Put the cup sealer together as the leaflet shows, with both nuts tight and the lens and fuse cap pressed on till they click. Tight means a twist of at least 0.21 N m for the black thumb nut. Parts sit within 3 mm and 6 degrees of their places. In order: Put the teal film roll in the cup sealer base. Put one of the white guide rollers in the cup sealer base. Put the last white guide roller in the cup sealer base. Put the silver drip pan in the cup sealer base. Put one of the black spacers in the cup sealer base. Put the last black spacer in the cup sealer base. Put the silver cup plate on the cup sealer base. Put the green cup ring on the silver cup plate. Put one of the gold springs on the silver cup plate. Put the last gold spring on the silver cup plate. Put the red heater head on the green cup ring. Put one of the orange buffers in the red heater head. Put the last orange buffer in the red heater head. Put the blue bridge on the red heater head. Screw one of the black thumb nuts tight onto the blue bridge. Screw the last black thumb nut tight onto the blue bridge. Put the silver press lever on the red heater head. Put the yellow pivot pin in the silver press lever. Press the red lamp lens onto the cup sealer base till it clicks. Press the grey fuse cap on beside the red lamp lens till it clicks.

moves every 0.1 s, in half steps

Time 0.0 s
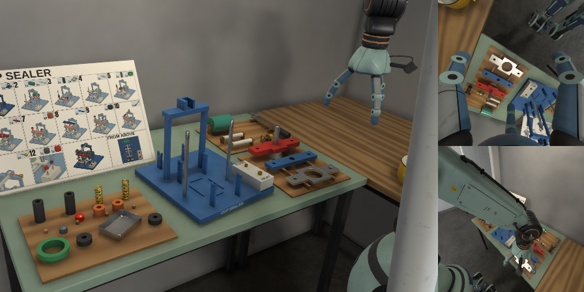C525 R591580490500600500420500440142t500418647i571541647m429541647e588467419

hold
B505500500
B518500500
B534500500
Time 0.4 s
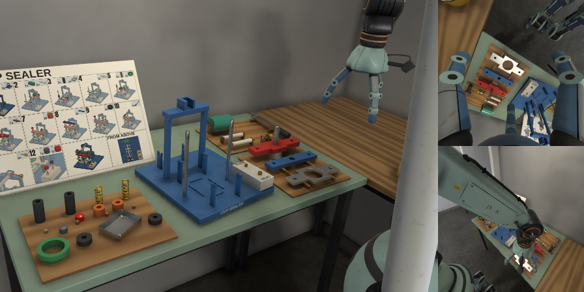C525 R589580493500600501420500440142t500418647i571541647m429541647e586467422

B543500500
B542500501
B531500501
B515500500
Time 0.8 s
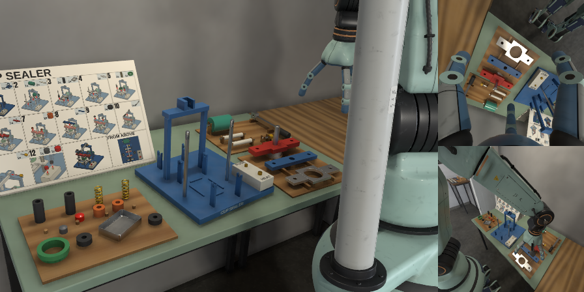C525 R578580508500600500420500440142t500418647i571541647m429541647e576467435

hold
hold
hold
hold
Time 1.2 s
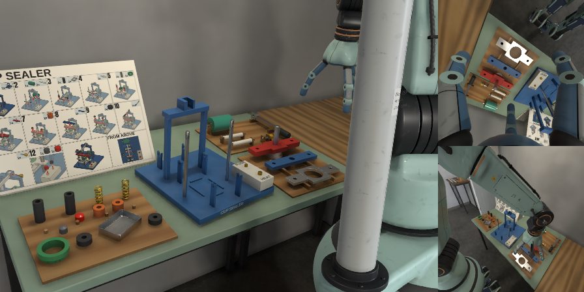C525 R579580506500600500420500440142t500418647i571541647m429541647e576467436

hold
hold
hold
R492500507500506500500t500511500i491495500m509495500
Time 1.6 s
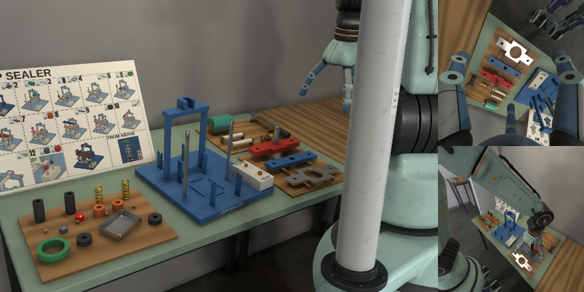C525 R579580506500600500420500440142t500418647i571541647m429541647e576467436

R480502517501512503500t500512500i490494500m510494500
R471506528502518505500t500511500i490495500m510495500
R465508534502524505500t500506500i499500500m501500500
R456510539501530507500t500503502i492495502m508495502
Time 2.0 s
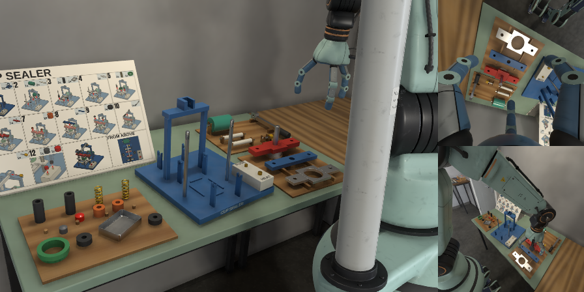C525 R572581513497600501411498454123t500432647i561536647m439536647e575469440

R450510542501532507500t500497500i497498500m503498500
R451512545503534508500t500499499i498499499m502499499
R451514545503534508500t500502498i500500498m500500498
R454514544503532508500t500503500i498499500m502499500
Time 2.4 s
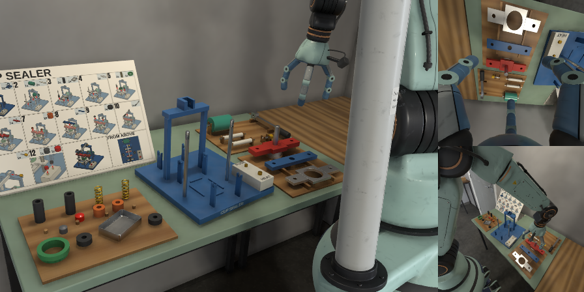C525 R561584523492600503403493478117t500432647i557533647m443533647e572472448

R452512543503532508500t500515501i482489501m518489501
R449510544503534508500t500501500i501500500m499500500
R450510542503534508500i504502499m496502499
R450510542503534508500
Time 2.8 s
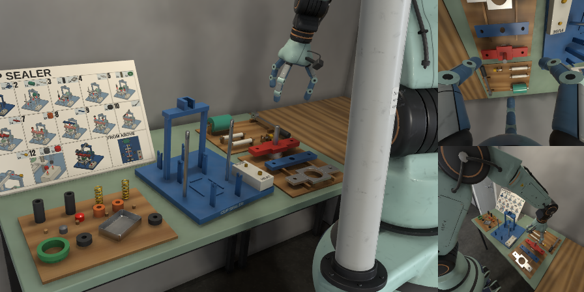C525 R550586532488599507401488503111t500435647i555531647m445531647e569477455

R449510544503534508500
R450512547503534508500
R450514547503534508500
R451512545503532508500
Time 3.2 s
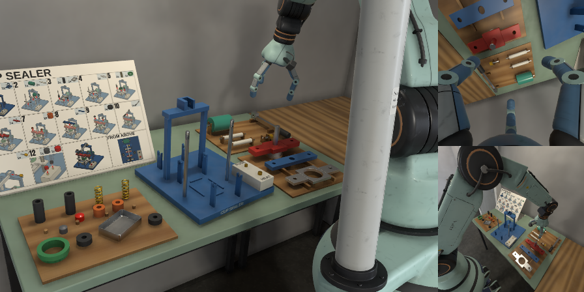C525 R539589542486598512405483528115t500434647i557533646m443533646e565482461

R452510543503532508500
R450512542503534508500
R449514544503534508500
R450518547505532509500
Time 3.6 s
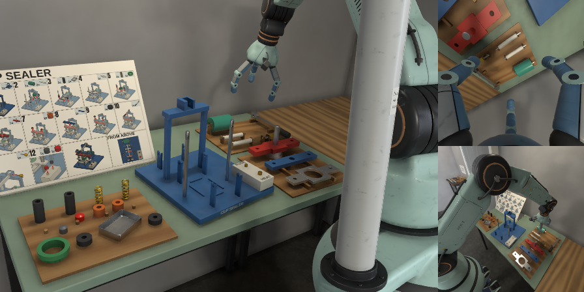C525 R528592552484597517416477550116t500434647i557533646m443533646e561488467

R452524548505532509500
R454532549503534508500
R453538550502532510500
R453546550504530511500
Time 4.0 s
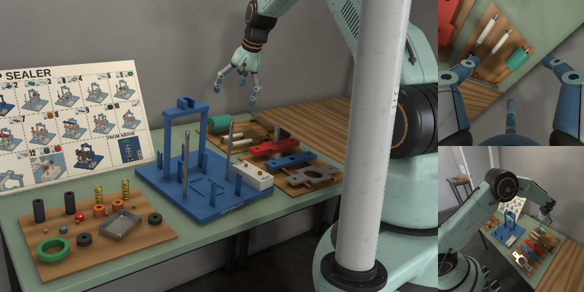C525 R518599563483596522433472568116t500434647i557533646m443533646e555498474

R459550547505528509500
R467548540505524509500
R476542531504518506500
R482532522505512504500
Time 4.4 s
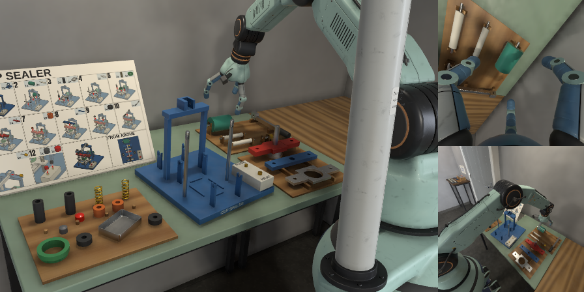C525 R511609571482595527446468578116t500434647i557533646m443533646e551510481

R488522514503508504500
R495510506
R499504502
hold
hold
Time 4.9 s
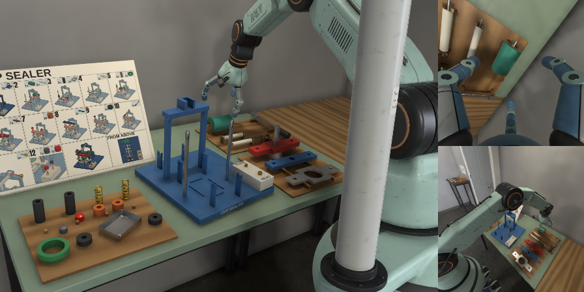C525 R510611572481594528449466579116t500434647i557533646m443533646e550513482

R499506502
R497514505
R494522508
R492528512
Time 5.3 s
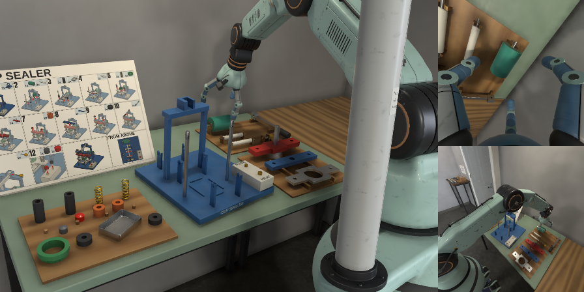C525 R509614574481594528449466579116t500434647i557533646m443533646e549515483

R490536511
R489538513
R491538513
R492540512
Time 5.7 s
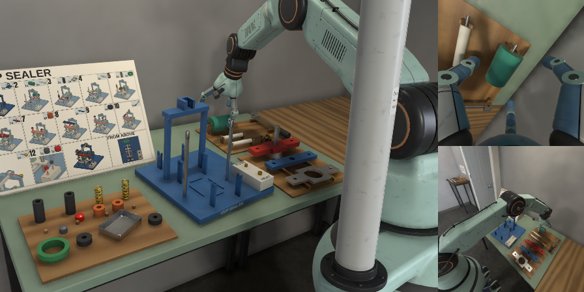C525 R507623576482594528449466579116t500434647i557533646m443533646e548523486

R493536510
R494528508
R496520507
R497514505
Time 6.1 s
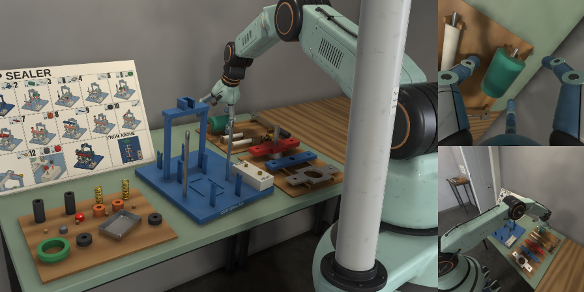C525 R506628578481594528449466579116t500434647i557533646m443533646e547530488

R499508502
R500502500
hold
hold
Rt500508500i495498500m505498500
